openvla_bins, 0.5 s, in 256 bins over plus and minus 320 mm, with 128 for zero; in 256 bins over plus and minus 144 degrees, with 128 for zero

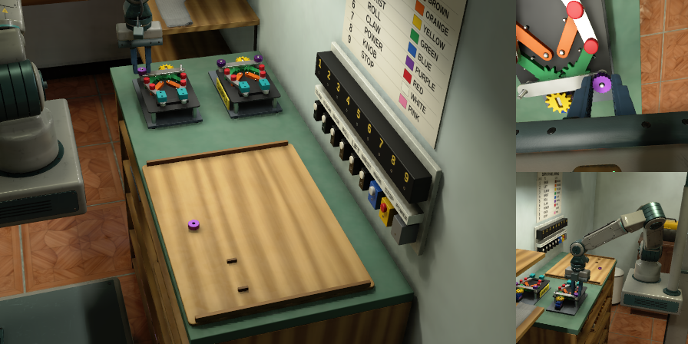R -303 -271 1922, -4 79 61, -98 11 -19, 22. Base. Camera 1038, 3 -80 -60

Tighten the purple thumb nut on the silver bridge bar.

128 128 128 128 133 131 0 128 128 128
